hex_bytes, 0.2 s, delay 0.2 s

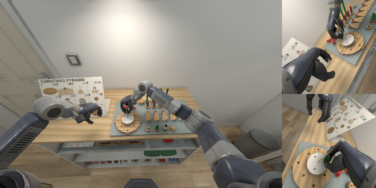R -96 520 400, -4 99 -15, -95 1 32, 12, tips 15 32 123, 24 57 125, 6 61 125, -10 42 56, -22 42 51. L -262 468 309, 0 100 0, -44 0 -90, 40, tips 15 -19 124, 24 -74 125, 6 -74 125, -10 -40 66, -21 -39 59. Base. Camera 619, 0 67 74, 100 0 0

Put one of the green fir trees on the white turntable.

8067FF814800800800FFF800800800800800800800800800800800800800800800800800800800800800947800800800800800800800800800800800800800800800800800800
